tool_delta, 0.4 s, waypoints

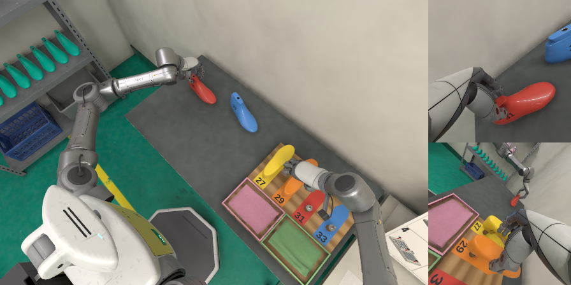R 235 811 200, 7 99 7, -70 0 71, 67, tips 12 9 134, 25 93 135, 6 93 136, -12 93 131. L -155 900 744, 0 100 0, -74 0 -67, 25, tips 15 -29 134, 25 -69 136, 7 -71 135, -11 -69 131. Base. Camera 978, -7 91 40, 100 7 0

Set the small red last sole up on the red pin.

R499500495500500500502t500500500i500500500m500501500r500502500 L500500495500499500482t504463484i497522492m499512495r500506498 B500500500
